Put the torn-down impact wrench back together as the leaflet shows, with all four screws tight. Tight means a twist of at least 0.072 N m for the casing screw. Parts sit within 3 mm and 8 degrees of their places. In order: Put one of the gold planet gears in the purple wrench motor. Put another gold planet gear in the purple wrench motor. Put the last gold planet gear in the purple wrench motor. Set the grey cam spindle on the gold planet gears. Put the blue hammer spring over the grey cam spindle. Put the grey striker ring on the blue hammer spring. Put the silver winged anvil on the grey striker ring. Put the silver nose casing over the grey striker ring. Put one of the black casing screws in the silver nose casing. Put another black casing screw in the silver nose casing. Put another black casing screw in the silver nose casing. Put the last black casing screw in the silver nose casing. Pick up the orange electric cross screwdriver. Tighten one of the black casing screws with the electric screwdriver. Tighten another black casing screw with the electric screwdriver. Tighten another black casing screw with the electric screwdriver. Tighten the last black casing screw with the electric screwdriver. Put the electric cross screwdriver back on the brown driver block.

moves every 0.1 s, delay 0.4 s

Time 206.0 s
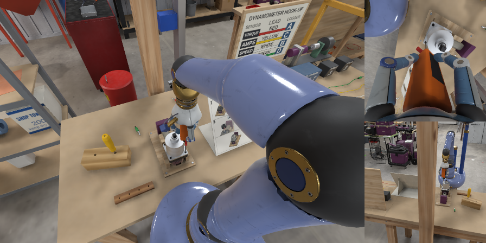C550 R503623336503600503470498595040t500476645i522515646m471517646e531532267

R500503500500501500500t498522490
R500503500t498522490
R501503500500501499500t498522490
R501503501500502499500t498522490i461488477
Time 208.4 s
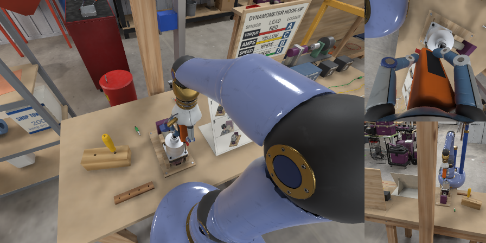C550 R503623336502600502468499595040t500477645i530509646m480523644e530532267

R503484504500506500500t499524488i461490476
R508490513499523500500t499523488i465487478m546478468
R509495521499534500500t498523488i467485478
R504497525500539500500t498523488i468484479m548481468
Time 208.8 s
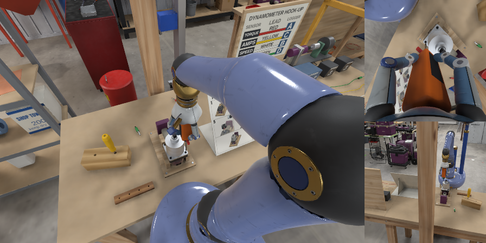C550 R504621336502600503443499582040t500476646i520516646m469515646e531532266

R496498525501539500500t498523488m549481468
R488499524501539500500t498523488i468484479
R482500519501539500500t498523489i468484479m549481468
R477501511501539500500t498523489i468483479m549482468
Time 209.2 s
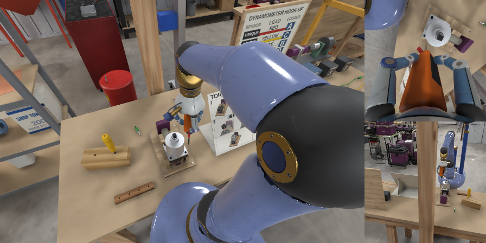C550 R506617342503600501475500597041t500476645i517518645m466512645e529531269

R479500505501532500500t498523488
R488499502501517500500t498523488i467483478
Rt498523488
R501499499500500501500t498523488
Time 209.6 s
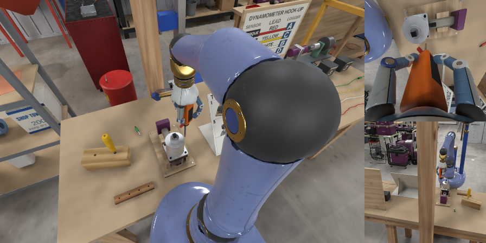C550 R499617352503600500532499595040t500476646i518517645m467514645e523531278

Rt498523489m548481468
Rt498523489i466483477
R500500500t498523489
R499502499t498523488m547480467
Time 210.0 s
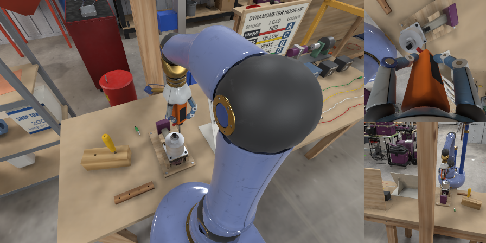C550 R494618353503600500552498585040t500476645i520516646m468515646e521532281

R499503499t498523488i464484476m547479467
R499504499t498523488i463485476
R500504500t498523488m545479468
R500504500t498523489
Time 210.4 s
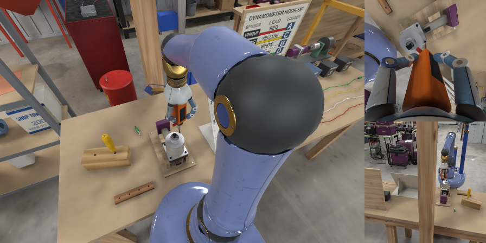C550 R494618353503600500552499585040t500476645i522515646m470517645e521532281

R500503500500501500500t498523489i462486476
R500503500t498523489
R500503500500501500500t498523489
R501504500500501500500t498523489m545478469
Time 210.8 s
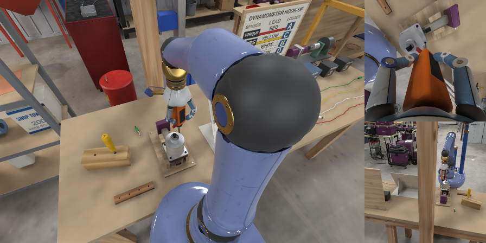C550 R494620353503600500552499585040t500476645i523514646m472518645e521532281

R501504500500501500500t498523489
R500505500500501500500t498522489
Rt498522489
R499504500500501500500t498522489
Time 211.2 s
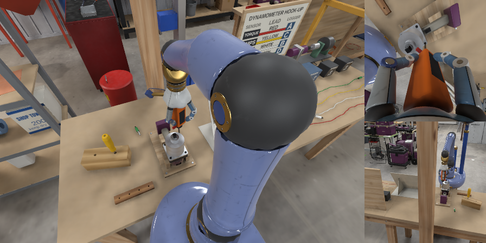C550 R494622353503600499553499585040t500476645i523514646m472518645e520532282

R499503499t498522489i461487476
R500503499500501500500t498522489m544478469
R501503499t498522489
R501503499500501500500t498522489
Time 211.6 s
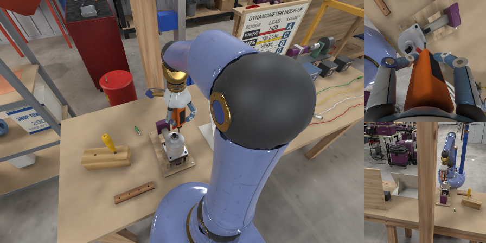C550 R493622353503600500554499584040t500477645i523514646m472518645e520532282

Rt498522489
R501503500500501500500t498522489
Rt498522489
R501503501499501500500t498522489
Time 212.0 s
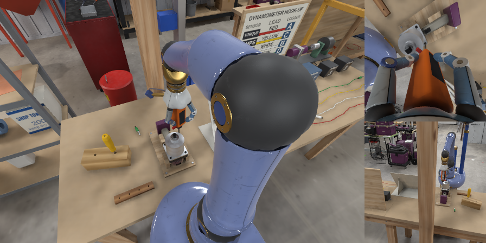C550 R494622353503600500555499583040t500477645i523515646m471518645e520532282

R500503501499502499500t498522489
Rt498522489i461487475
R500503500500501500500t498522489
R500503500t498521489
